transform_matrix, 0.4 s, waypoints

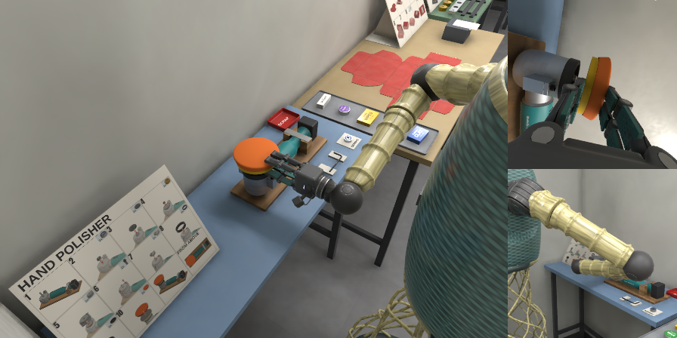R 606 -122 161, 100 0 -1, 1 0 100, 35. Base. Camera 162 527 929, 44 -55 -71, -80 -59 -4
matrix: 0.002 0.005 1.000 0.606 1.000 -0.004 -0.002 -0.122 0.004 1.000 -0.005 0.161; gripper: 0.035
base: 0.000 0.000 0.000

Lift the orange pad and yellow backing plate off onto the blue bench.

matrix: 0.001 -0.001 1.000 0.606 1.000 0.000 -0.001 -0.123 0.000 1.000 0.001 0.193; gripper: 0.000
